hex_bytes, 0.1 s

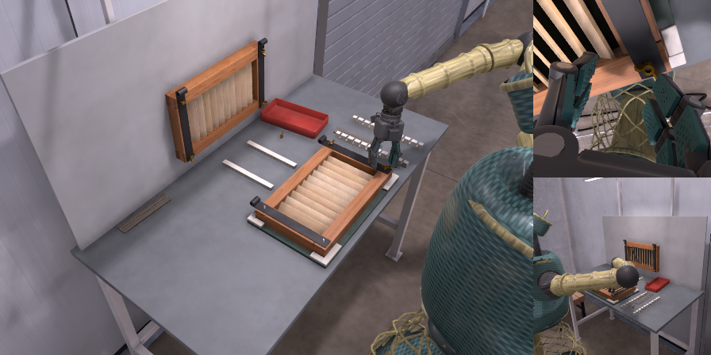R 386 1027 1160, -4 96 -26, 99 8 14, 60. Base. Camera 1127, 0 69 72, 100 0 0

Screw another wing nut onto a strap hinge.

7E87BE8068437297FB768800800800
